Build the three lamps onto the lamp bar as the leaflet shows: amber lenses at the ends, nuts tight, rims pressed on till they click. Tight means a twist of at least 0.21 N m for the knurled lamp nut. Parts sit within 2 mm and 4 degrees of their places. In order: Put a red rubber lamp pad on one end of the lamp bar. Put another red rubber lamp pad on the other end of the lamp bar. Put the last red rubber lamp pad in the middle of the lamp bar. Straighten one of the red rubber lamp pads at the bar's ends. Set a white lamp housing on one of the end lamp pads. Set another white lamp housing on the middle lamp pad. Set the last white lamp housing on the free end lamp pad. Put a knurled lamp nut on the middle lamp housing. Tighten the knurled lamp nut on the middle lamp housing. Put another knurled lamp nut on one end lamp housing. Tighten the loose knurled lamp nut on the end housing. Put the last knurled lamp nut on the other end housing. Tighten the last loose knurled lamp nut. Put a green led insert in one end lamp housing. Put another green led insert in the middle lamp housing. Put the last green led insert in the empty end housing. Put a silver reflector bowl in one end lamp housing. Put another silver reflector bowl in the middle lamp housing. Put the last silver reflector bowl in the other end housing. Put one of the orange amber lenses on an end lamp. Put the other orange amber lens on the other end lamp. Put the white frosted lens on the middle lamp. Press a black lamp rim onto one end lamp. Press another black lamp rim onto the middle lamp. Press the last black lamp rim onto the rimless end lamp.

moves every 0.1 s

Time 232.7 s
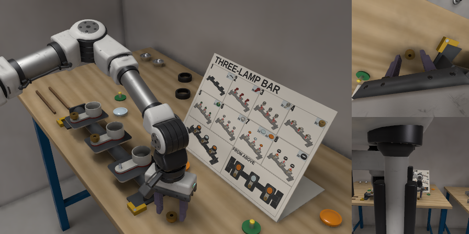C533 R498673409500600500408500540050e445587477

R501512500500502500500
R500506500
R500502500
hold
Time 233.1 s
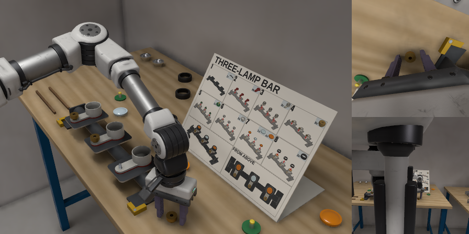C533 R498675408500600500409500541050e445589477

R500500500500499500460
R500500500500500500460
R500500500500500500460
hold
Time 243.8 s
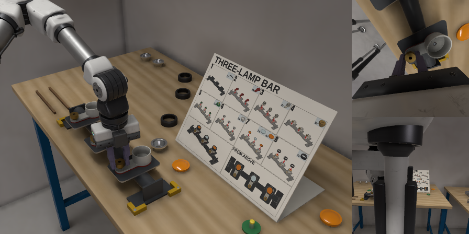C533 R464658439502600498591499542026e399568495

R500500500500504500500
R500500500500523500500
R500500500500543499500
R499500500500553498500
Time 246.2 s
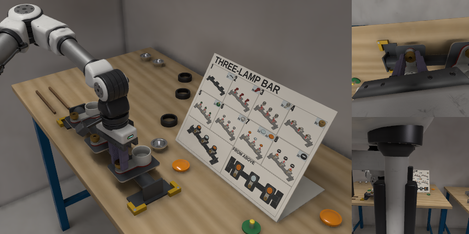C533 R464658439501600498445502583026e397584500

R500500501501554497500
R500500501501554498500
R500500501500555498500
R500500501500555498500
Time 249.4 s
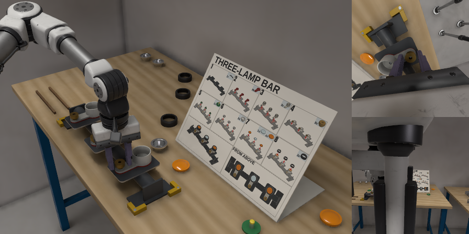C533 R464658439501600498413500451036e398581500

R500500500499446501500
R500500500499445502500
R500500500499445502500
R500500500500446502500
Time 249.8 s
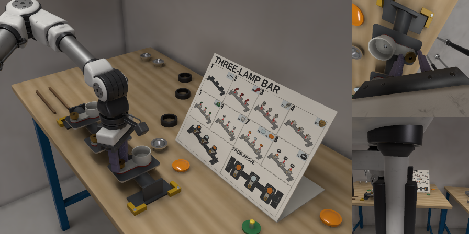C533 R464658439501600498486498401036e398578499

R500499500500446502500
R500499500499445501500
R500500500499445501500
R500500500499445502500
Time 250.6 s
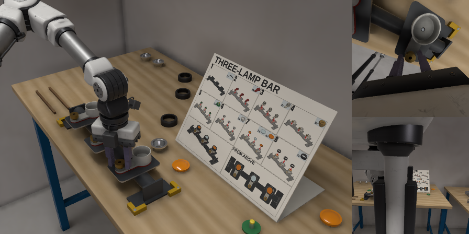C533 R464658439501600498599498484036e399573497

R500500500500446501500
R500500500500449502464
R500500500499468501500
R500500500499489500500
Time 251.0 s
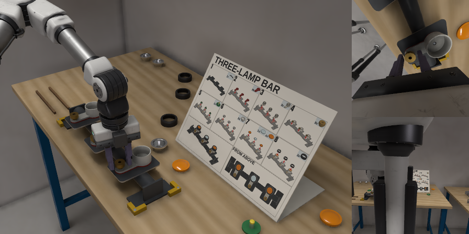C533 R464658439502600498591499541036e399569496

hold
hold
hold
R500500500500504500500
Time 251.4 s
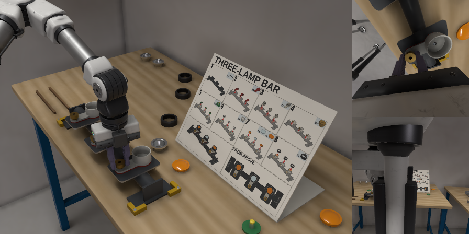C533 R464658439502600498591499541026e399569496

R500500500501523500500
R500501500501543499500
R499501500501552498500
R499501500501554498500
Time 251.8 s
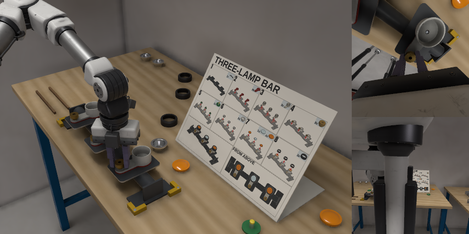C533 R464658439501600498598499479026e399571497

R499500500500555498500
R499500500500555497500
R499500500500555497500
R499500500500555497500
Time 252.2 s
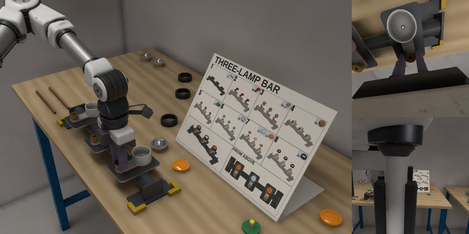C533 R464658439501600498551498414026e399574498

R499500500500555498500
R499500501500555498500
R499500501500554498500
R499500501500554498500
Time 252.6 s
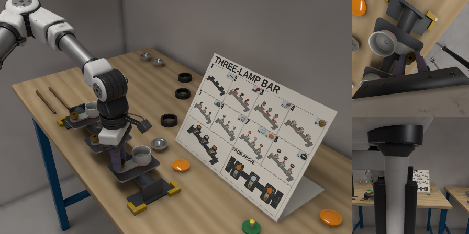C533 R464658439502600498472498404026e398577499

R499500501500555498500
R499500501501555498500
R499500501501555498500
R499500502501555498500
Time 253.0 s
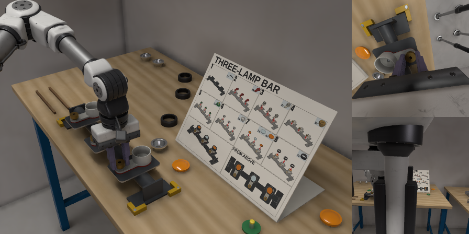C533 R464658439502600497410500456026e397580499

R500500502502554498500
R500500502502554498500
R500500502501555498500
R500500501501555497500
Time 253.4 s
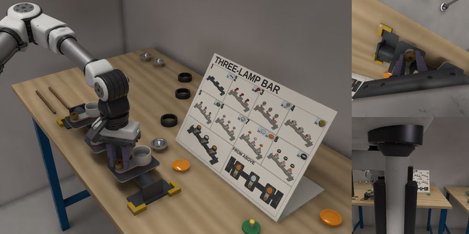C533 R464658439500600497407501536026e397582500

R500500501501555497500
R500500501501555497500
R500500501501554497500
R501500501501554497500
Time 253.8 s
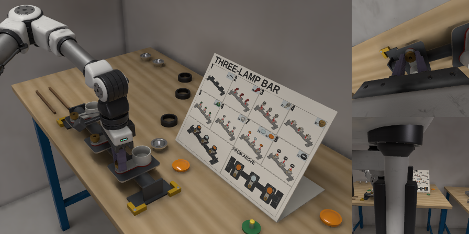C533 R464659439501600498462502593026e398584500

R501500501500555498500e499507501
R501500501500555498500
R500500501500555498500
R500500501500551497500
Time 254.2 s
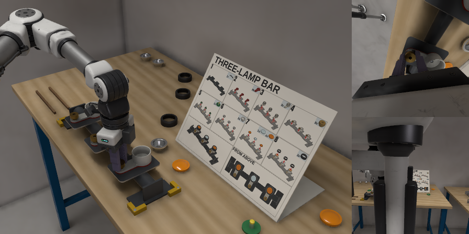C533 R464659439501600497542502591026e398586500

R500500501500532498500
hold
hold
R501500501501500500500
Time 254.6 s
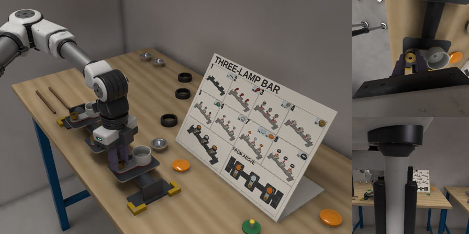C533 R464659439501600497558502581026e397587501

hold
hold
R500500501500499500514
R500500501500499500510
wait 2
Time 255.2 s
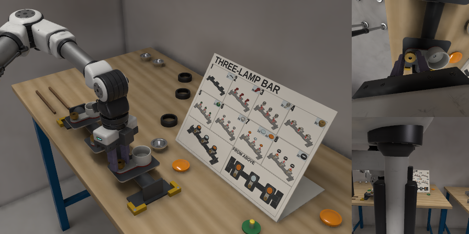C533 R464659439501600497558501581039e397587501

R500500500500496500500
R500500499500477500500
R500500499500457501500
R500500500500448502500
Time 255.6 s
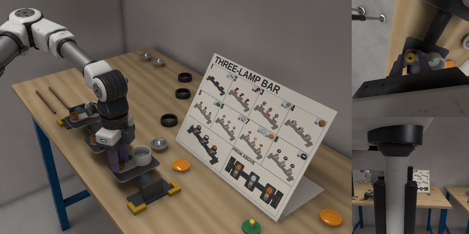C533 R464659439502600498528502596036e397586500

R500500500499446502500
R500500500499445501500e499500500
R500500500499445502500
R500500500499445502500
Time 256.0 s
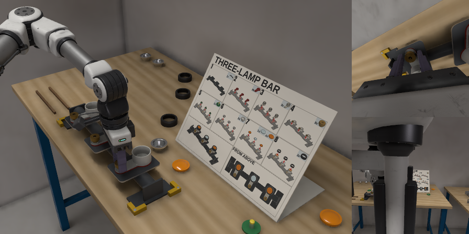C533 R464659439501600498440503580036e397584500

R500500500499446502500
R500500500499446501500
R500500500500445501500
R500500500500445502500
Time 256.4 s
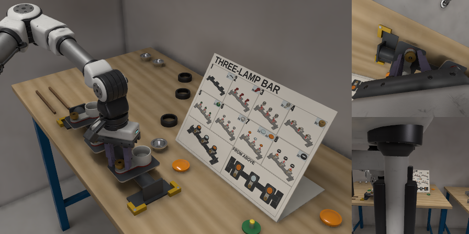C533 R464659439502600498402502521036e397582500

R500500500499446502500
R500500500499446502500e500500500
R500500500499445502500
R500500500499445501500
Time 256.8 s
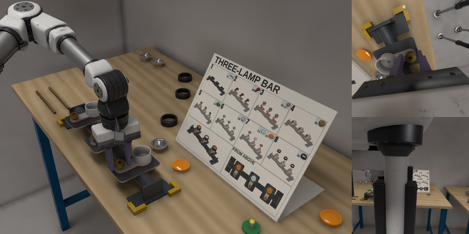C533 R464659439501600497418499443036e398581500

R500500500499445501500
R500500500499446502500
R500500500499446502500
R500500500500445502500
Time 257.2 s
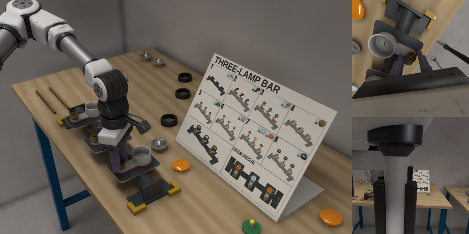C533 R464659439501600497486497401036e398578499

R500500500500445502500
R500500500500446501500
R500500500499446501500
R500500500499445502500e500496499
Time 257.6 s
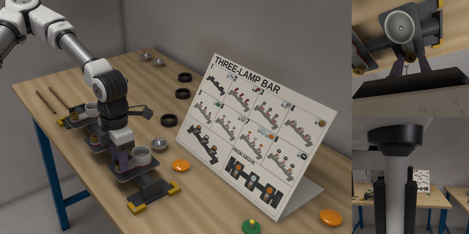C533 R464659439502600498563497422036e398575498

R500500500499445502500
R500500500499446502500
R500500500500446502500
R500500500500445502500
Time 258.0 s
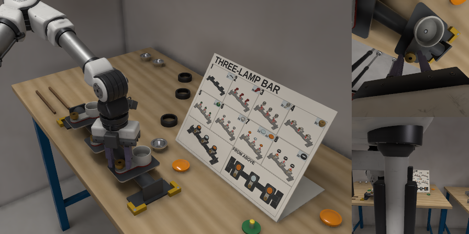C533 R464659439501600498600498493036e399572497

R500500500499449501464e500494498
R499500500499468501500
hold
R500500500
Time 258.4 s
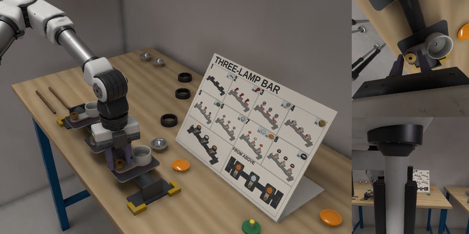C533 R464659439501600497591500541031e399570496

hold
hold
R500500500500503500500
R500500500501522499500
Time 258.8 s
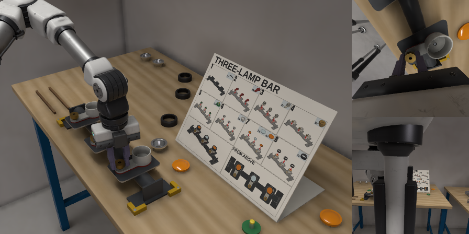C533 R464659439501600497592500540026e399570497

R500500500501544499500
R500500500501553498500
R500500500501554497500
R499500500500555497500
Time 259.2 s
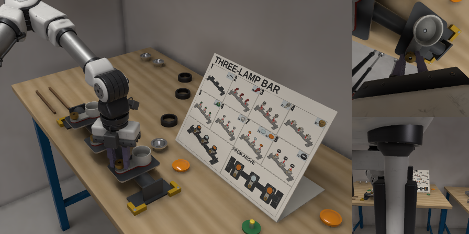C533 R464659439501600498595499469026e399573497

R499500500500555497500
R499500500500555497500
R499500500500555498500
R499500500500554498500
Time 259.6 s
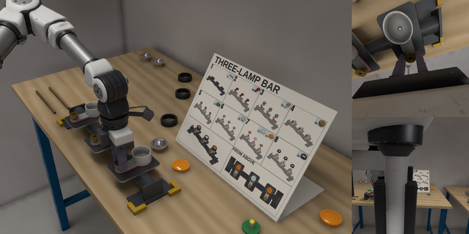C533 R464659439501600498541498409026e399576498

R499500500500554498500
R499500501500555498500
R499500501500555498500
R499500501500555498500
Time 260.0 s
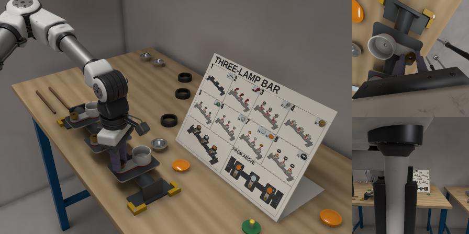C533 R464659439502600498462498408026e398578499

R499500501500555498500
R499500502501554498500
R499500502501554498500e499508501
R500500502502555498500
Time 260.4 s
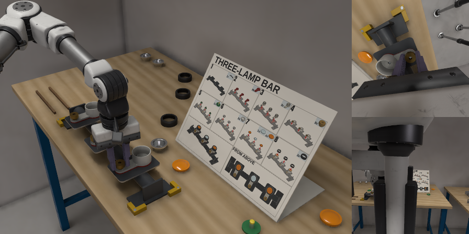C533 R464659439501600497406500465026e397582500

R500500502502555498500
R500500502501554498500
R500500502501554497500
R501500502501555497500
